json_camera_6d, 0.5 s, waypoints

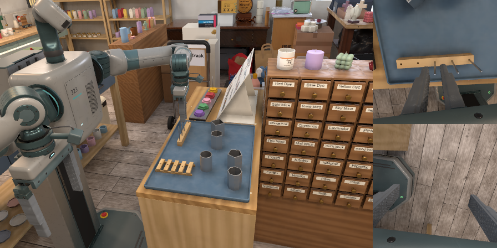R -290 193 651, 5 86 50, -18 50 -85, 128. L -13 -28 1272, 5 86 50, -17 50 -85, 20. Camera 715, -6 -86 -50
{"right": {"position": [-0.290, 0.193, 0.651], "rotation": [0.982, 0.045, -0.183, -0.181, 0.503, -0.845], "gripper": 0.128}, "left": {"position": [-0.013, -0.028, 1.272], "rotation": [0.985, 0.039, -0.171, -0.167, 0.505, -0.847], "gripper": 0.020}}

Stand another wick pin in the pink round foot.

{"right": {"position": [-0.290, 0.193, 0.651], "rotation": [0.982, 0.044, -0.183, -0.180, 0.501, -0.846], "gripper": 0.128}, "left": {"position": [-0.013, -0.017, 1.278], "rotation": [0.984, 0.038, -0.172, -0.168, 0.503, -0.848], "gripper": 0.020}}
